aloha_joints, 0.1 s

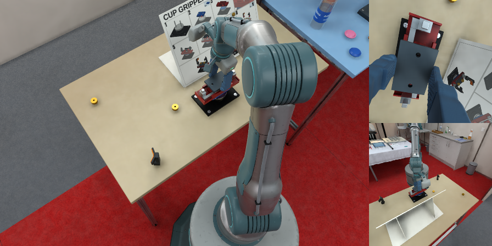R joints 15 17 113 5 43 57, 518 -112 118, 12 3 -99, 96 26 13, 56. Torso joints 125. Base. Camera -38 217 991, 42 -16 -89, -36 -93 0
[0.256, 0.300, 1.971, 0.088, 0.756, 0.994, 0.62, 0.125, 0.000, 0.000, 0.000]

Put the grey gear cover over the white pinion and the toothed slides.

[0.256, 0.307, 1.977, 0.090, 0.743, 0.992, 0.52, 0.125, 0.000, 0.000, 0.000]
